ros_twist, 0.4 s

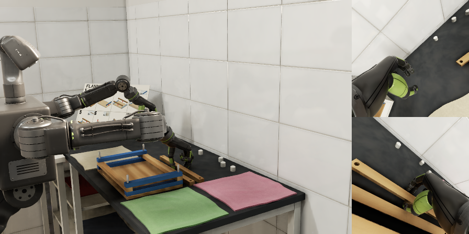R 606 -23 15, 0 0 -100, 100 -2 0, 32, tips 16 23 124, 24 70 125, 7 71 125, -10 40 66, -21 39 59. L 619 289 128, 0 0 -100, -99 14 0, 32, tips 15 -23 124, 23 -70 125, 6 -70 125, -10 -40 66, -21 -39 60. Base. Camera -142 -1356 549, 47 86 -21, 87 -49 -3

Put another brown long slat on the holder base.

right_twist: {linear: {x: 0.000, y: -0.001, z: 0.000}, angular: {x: 0.00, y: 0.00, z: 0.00}}
right_gripper: {position: 0.024}
right_thumb: {thumb_x: 0.000, thumb_y: 0.009, thumb_z: 0.000}
right_index: {index_x: 0.000, index_y: -0.011, index_z: 0.000}
right_middle: {middle_x: 0.000, middle_y: -0.014, middle_z: 0.000}
right_ring: {ring_x: 0.000, ring_y: 0.000, ring_z: 0.000}
right_little: {little_x: 0.000, little_y: 0.000, little_z: 0.000}
left_twist: {linear: {x: 0.000, y: -0.001, z: 0.000}, angular: {x: 0.00, y: 0.00, z: 0.00}}
left_gripper: {position: 0.033}
left_thumb: {thumb_x: 0.000, thumb_y: 0.000, thumb_z: 0.000}
left_index: {index_x: 0.000, index_y: 0.000, index_z: 0.000}
left_middle: {middle_x: 0.000, middle_y: 0.000, middle_z: 0.000}
left_ring: {ring_x: 0.000, ring_y: 0.000, ring_z: 0.000}
left_little: {little_x: 0.000, little_y: 0.000, little_z: 0.000}
cmd_vel: {linear: {x: 0.000, y: 0.000}, angular: {z: 0.000}}
